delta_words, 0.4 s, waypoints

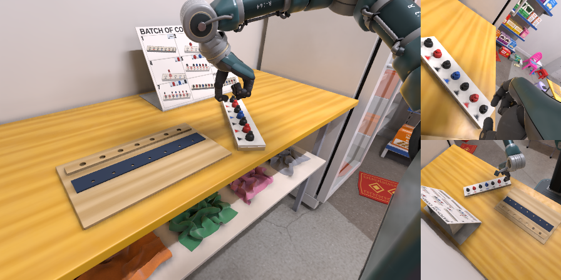R 68 236 567, 0 100 0, 92 0 39, 11, tips 18 29 107, 18 66 108, 6 44 74, -10 40 66, -21 39 59. Base. Camera 367, 2 53 84, 100 -4 0

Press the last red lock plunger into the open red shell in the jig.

done
